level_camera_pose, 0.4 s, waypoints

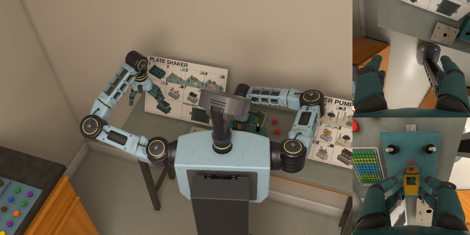R 117 1547 1276, 0 100 0, -38 0 -92, 26, tips 19 -21 131, 19 22 131, -19 21 131, -19 -21 131. L -288 1294 1255, 0 100 0, 99 0 -13, 112, tips 19 66 131, 19 -66 131, -19 -66 131, -19 66 131. Base. Camera 1638, -9 75 66, 99 12 0
R529887569500600500462500408026t500500500i500500500m500500500r500500500 L428823564500600500599500487112t500500500i500500500m500500500r500500500 B500500500

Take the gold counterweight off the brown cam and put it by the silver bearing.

R530881568500600500462500408011t500512496i500481493m500481493r500519493
